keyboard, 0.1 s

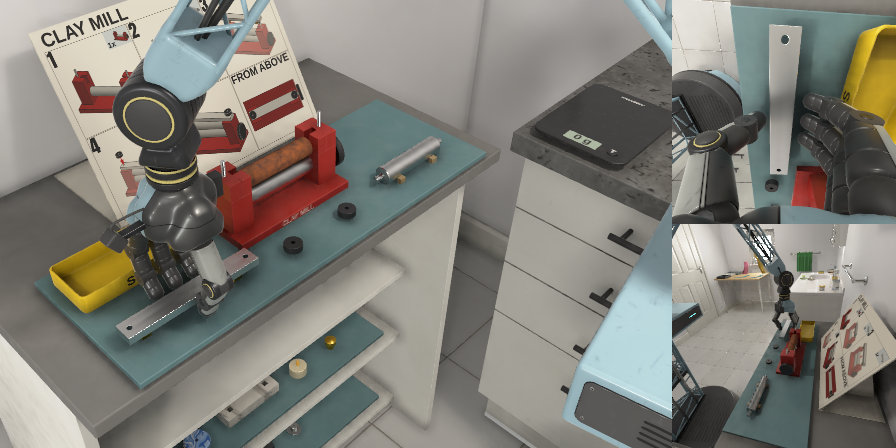R -182 693 714, 0 100 0, -72 0 70, 46, tips 0 -36 176, 30 33 178, 0 33 178, -30 33 178. Camera 736, 1 63 77, 100 -1 0

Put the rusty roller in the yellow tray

> r4 z2 thumb 0 -1 0 ring 0 1 0
